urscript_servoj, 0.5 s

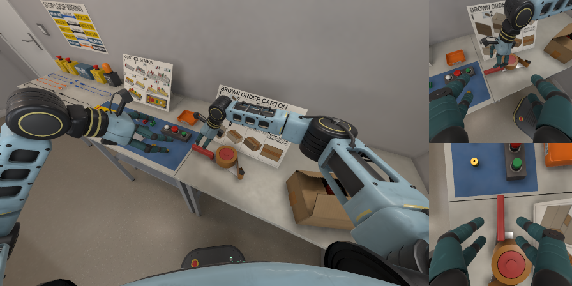R joints 77 20 -88 75 79 -65 90, 573 -10 978, 20 28 -94, 82 -57 0, 52, tips 18 -34 131, 19 34 131, -19 34 131, -19 -34 131. L joints 34 51 -14 133 79 -84 91, 442 135 1176, 41 -58 -70, -82 -58 0, 98, tips 18 57 131, 19 -57 131, -19 -57 131, -19 57 131. Torso joints 788. Base. Head -6 50. Camera 131 -7 1484, 64 -7 -77, -10 -99 0
servoj([1.3525, 0.3535, -1.5356, 1.3104, 1.3795, -1.1306, 1.5720]) # right
rq_move(137) # right
set_thumb([0.018, -0.034, 0.131]) # right
set_index([0.019, 0.034, 0.131]) # right
set_middle([-0.019, 0.034, 0.131]) # right
set_ring([-0.019, -0.034, 0.131]) # right
servoj([0.5869, 0.8906, -0.2517, 2.3208, 1.3823, -1.4608, 1.5879]) # left
rq_move(31) # left
set_thumb([0.018, 0.057, 0.131]) # left
set_index([0.019, -0.057, 0.131]) # left
set_middle([-0.019, -0.057, 0.131]) # left
set_ring([-0.019, 0.057, 0.131]) # left
set_torso([0.788])
set_base([0.000, 0.000, 0.0000])
set_head([-0.1049, 0.8718])

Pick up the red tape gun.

servoj([1.2753, 0.3192, -1.5786, 1.2195, 1.3508, -1.0334, 1.5278]) # right
set_middle([-0.019, 0.035, 0.131]) # right
servoj([0.5872, 0.8902, -0.2523, 2.3196, 1.3821, -1.4607, 1.5871]) # left
rq_move(30) # left
set_ring([-0.019, 0.057, 0.130]) # left
set_base([0.000, 0.000, 0.0006])
